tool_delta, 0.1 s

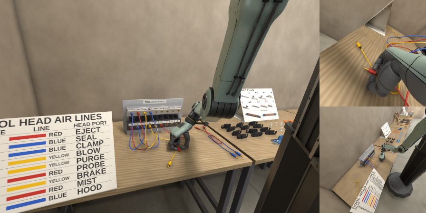R 137 491 689, 4 99 -16, -97 0 -25, 9, tips 22 36 128, 24 76 130, 8 52 89, -13 48 80. Base. Camera 491, 2 32 95, 100 -6 0

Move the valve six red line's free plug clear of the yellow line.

R500499503500500500498t500504500i500501500m500500500r500500499 B500500500
